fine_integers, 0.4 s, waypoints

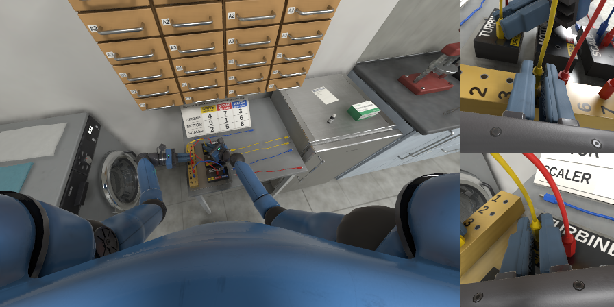R 579 112 54, 60 73 -33, 77 -64 -1, 12. L 513 201 54, 17 -95 -25, -98 -18 0, 12. Base. Camera 98 -2 793, 50 -2 -86, -4 -100 0
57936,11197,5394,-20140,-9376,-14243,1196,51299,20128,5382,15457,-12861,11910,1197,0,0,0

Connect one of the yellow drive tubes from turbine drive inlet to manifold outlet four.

57932,11094,5365,-20214,-9454,-14220,2696,51226,20239,5449,15464,-12872,11886,2596,1,-8,-4
